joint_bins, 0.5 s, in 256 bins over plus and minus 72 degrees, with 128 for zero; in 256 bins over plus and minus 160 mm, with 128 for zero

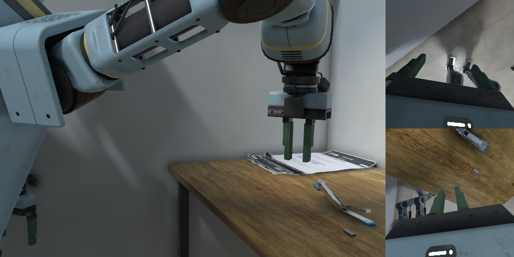R joints 50 115 -28 108 -69 74 10, 369 -558 889, 0 0 -100, -8 -100 0, 26. L joints 35 32 -38 127 26 -105 50, 317 190 595, 0 0 -100, 0 -100 0, 110. Torso joints 307. Camera -429 -737 1055, 88 45 -14, 46 -89 0

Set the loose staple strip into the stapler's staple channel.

115 133 121 116 136 113 213 59 128 128 128 128 128 128 128 255 128
